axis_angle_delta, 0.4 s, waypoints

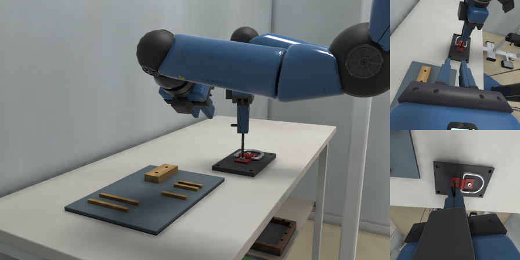R 530 -156 947, 0 0 -100, 22 -98 0, 5. L 565 27 1021, 0 -82 -57, -100 0 0, 24. Camera 240 760 1159, 42 -88 -22, -91 -43 0

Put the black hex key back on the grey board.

right position: 0.0 0.0 0.1; rotation: -0.01 -0.01 -1.00 4.3; gripper: 0.0
left position: 0.0 0.0 0.0
